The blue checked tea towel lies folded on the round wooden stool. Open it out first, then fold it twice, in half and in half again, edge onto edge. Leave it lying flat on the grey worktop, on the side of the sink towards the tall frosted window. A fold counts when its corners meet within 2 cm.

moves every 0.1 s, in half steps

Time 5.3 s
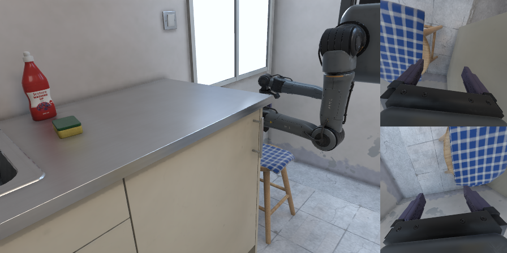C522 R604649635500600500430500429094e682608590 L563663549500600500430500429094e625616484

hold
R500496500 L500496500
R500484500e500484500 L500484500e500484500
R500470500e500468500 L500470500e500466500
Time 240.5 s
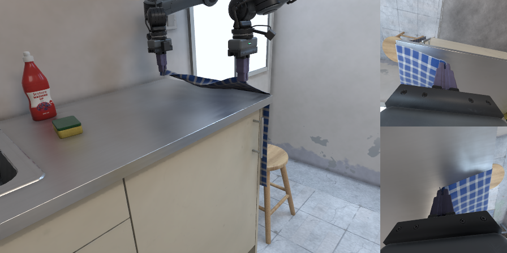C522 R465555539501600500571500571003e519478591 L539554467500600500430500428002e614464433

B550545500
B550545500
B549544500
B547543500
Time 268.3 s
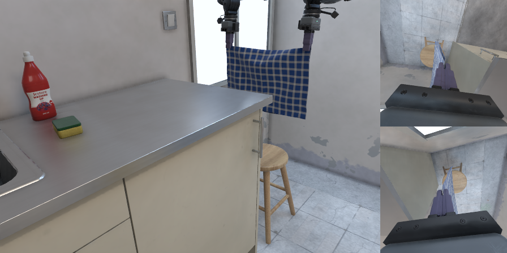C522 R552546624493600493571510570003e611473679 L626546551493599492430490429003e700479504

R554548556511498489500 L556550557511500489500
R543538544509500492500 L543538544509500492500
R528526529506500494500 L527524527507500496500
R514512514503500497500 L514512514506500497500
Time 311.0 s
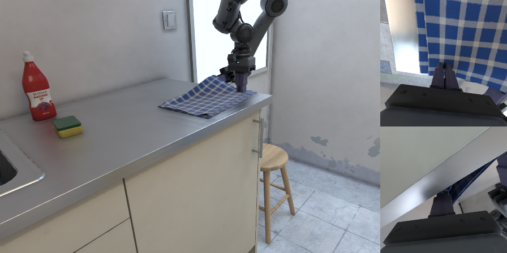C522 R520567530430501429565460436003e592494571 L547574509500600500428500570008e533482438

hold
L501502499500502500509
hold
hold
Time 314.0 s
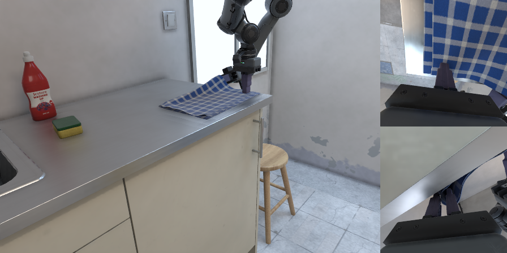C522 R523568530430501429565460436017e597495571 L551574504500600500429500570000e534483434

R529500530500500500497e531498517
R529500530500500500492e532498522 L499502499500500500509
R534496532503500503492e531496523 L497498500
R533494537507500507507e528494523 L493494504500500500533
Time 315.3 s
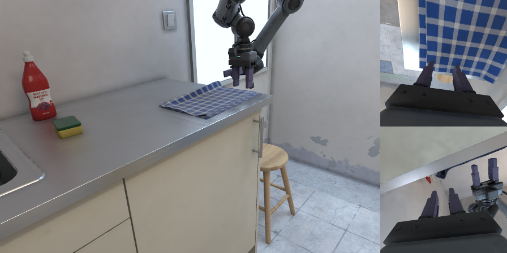C522 R539564550430501429570483431028e614492583 L548568507500600500429500570047e532481436

hold
L504510501
L511518503
L511520503
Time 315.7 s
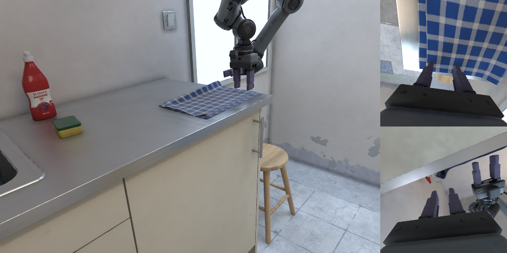C522 R539564550430500429570483431028e614492583 L549571507500600500429500570047e533482436

L510518502
hold
L501504501
hold
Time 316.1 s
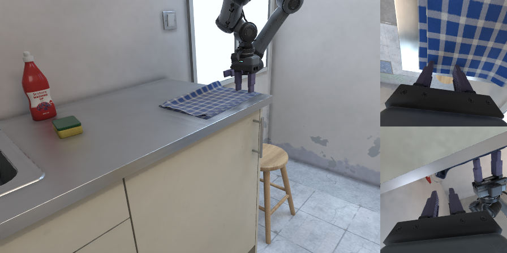C522 R539564550430500429570483431028e614492583 L550573507500600500429500570047e534483437

L500500500
hold
L500504500
L500508500
L500508500
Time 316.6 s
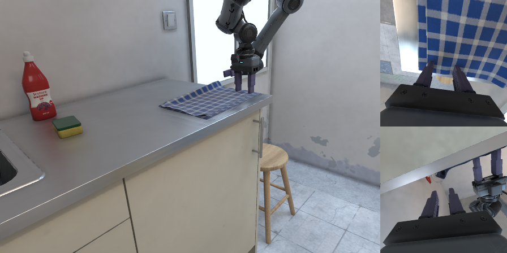C522 R539564550430500429570483431028e614492583 L550574507500600500429500570047e534483437

L500508500
L500508500
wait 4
L500508500500500500490
L500508500500500500490
L500508500500498500490
hold
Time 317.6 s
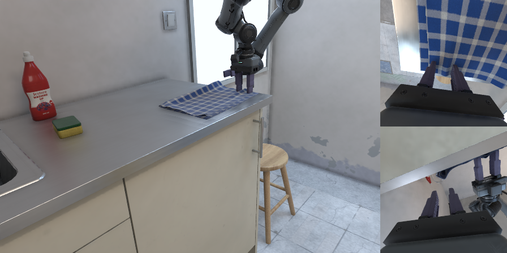C522 R539564550430500429570483431028e614492583 L550574508500600500429500570038e534483437

L501508499499500501490
L501508496499500501490
L501508496500500500490
hold
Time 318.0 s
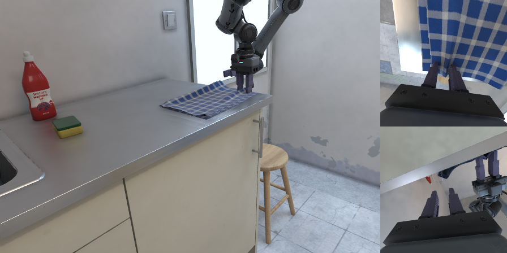C522 R539564550430500429570483431028e614492583 L550574508500600500429500570028e534483437

L501508499500500500490
L501508499500500500490
L500508497500500500490
hold
L501508499500500500491
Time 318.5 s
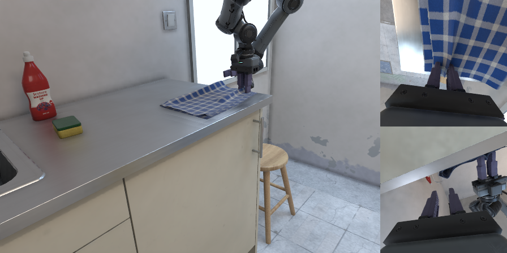C522 R539564550430500429570483431028e614492583 L550574508500600500429500570019e534483437

hold
hold
hold
hold
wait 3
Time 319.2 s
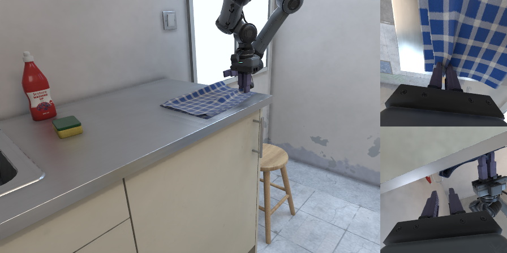C522 R539564550430500429570483431028e614492583 L550574508500600500429500570013e534483437

L501500499500500500496
L501500499500500500509
L500502500
hold
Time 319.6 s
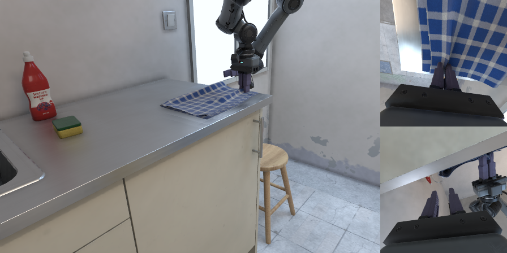C522 R539564550430501429570483431028e614492583 L550574508500600500429500570010e534483437

hold
hold
L500500500
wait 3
L500500500500500500535
hold
hold
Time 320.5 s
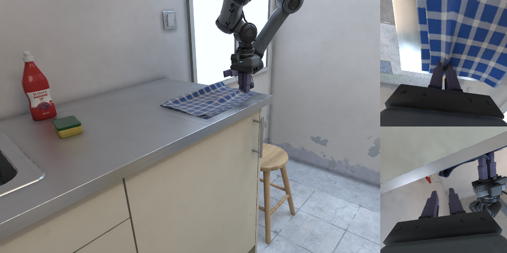C522 R539564550430500429570483431028e614492583 L550573508500600500429500570012e534483437

L500502500
hold
hold
hold
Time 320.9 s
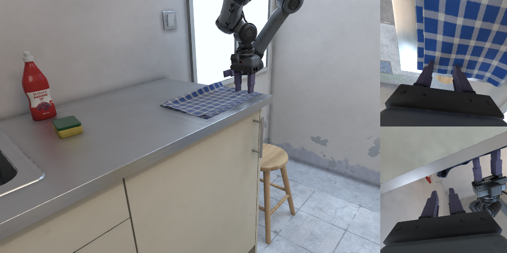C522 R539564550430500429570483431028e614492583 L550573508500600500429500570047e534483437

hold
R500486503508500509504 L500488497
R497470506515500519509 L499474496
R497462506522500523500 L493466493497498500500
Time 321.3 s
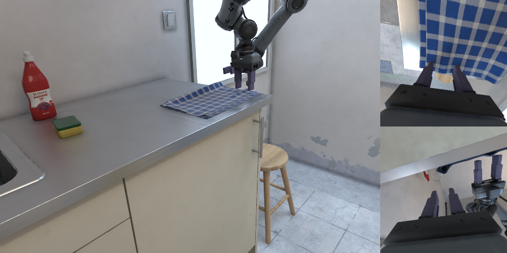C522 R538559550430500429571495430028e618491583 L550570507500600500429500570047e533483436

R493460504525498526511 L486464491497498500504
R496472501525494523500 L487472493500500500500
R497486500524490519500 L490486493e483486497
R499494499527486516500 L490492493e479484501
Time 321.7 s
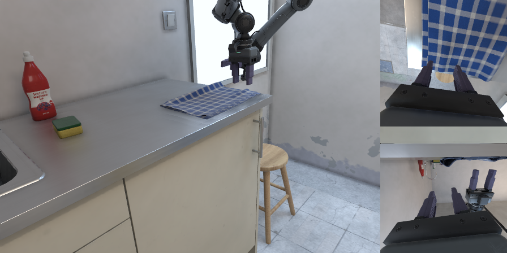C522 R538554550434503425574520436039e625489585 L547564505500600500428500570051e531480435

R499498499528486517504 L489494494e480486500
R500498497528486517500 L490494493e483486497
R500498497528484514500 L489494491e483484497
R499498499530484516500 L487496490500500500505e482484496
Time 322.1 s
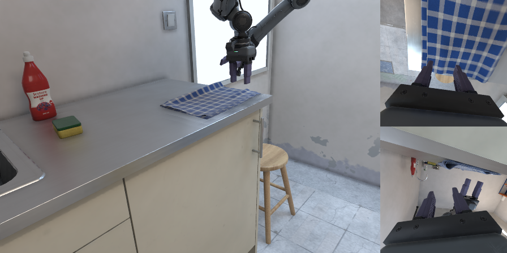C522 R537554550442513419577542452043e625487590 L545563504500600500428500570051e526477435

R499496499528486517503 L485494490500500500503e483484494
R500498497527486516500 L486494489e483484494
R499498499528486517500 L486494489500500500505e483484494
R497498500528486517500 L485496490
